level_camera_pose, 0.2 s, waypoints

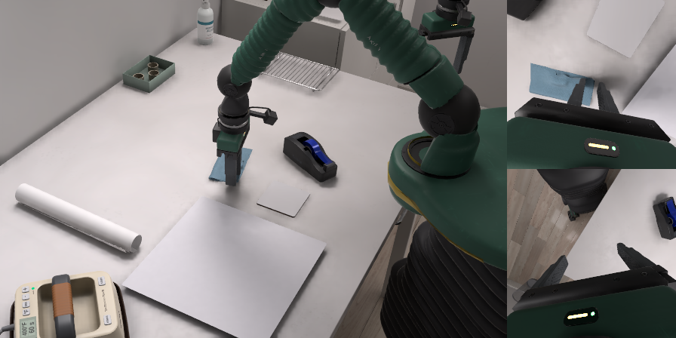R 472 769 1386, 0 100 0, -95 0 -32, 110. L 1 968 1208, 2 100 6, -24 6 -97, 28. Base. Camera 991, 3 62 79, 100 -5 0
R618692597500600500405500468110 L500742552502600506476506403028 B500500500

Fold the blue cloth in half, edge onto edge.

L500745552502600505475505403028
